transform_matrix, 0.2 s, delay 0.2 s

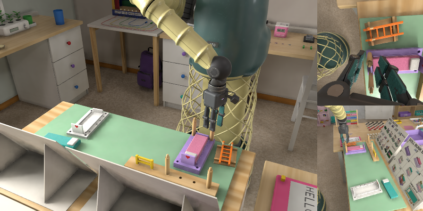R 611 169 117, 1 0 -100, 96 -27 0, 36. Camera 1536 445 774, -74 -42 -52, -49 87 -1
matrix: 0.275 0.962 0.005 0.611 0.962 -0.275 0.003 0.169 0.004 0.004 -1.000 0.117; gripper: 0.036

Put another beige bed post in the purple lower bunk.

matrix: 0.328 0.945 -0.002 0.652 0.945 -0.328 -0.003 0.157 -0.003 -0.001 -1.000 0.169; gripper: 0.040
